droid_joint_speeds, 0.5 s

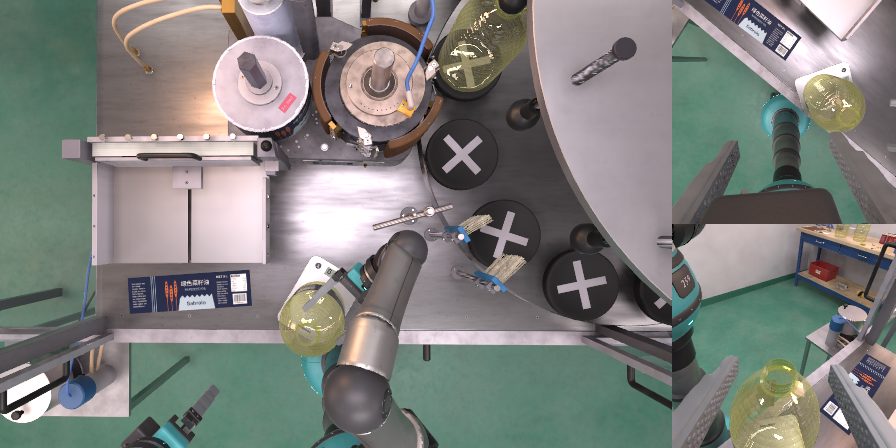R joints 144 7 128 112 -130 -108 11, 272 -226 335, 1 91 -42, 100 -1 0, 80. L joints 145 3 -102 53 -39 115 -124, 339 -18 527, 0 0 -100, 0 -100 0, 80. Torso joints 402. Camera 368 -388 1192, 3 1 -100, -71 -71 -3

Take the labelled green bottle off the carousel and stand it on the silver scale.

[0.02, 0.00, -0.02, -0.02, -0.02, -0.03, 0.02, 0.00, 0.00, 0.00, 0.00, 0.00, 0.00, 0.00, 0.00, 0.00, 0.000]
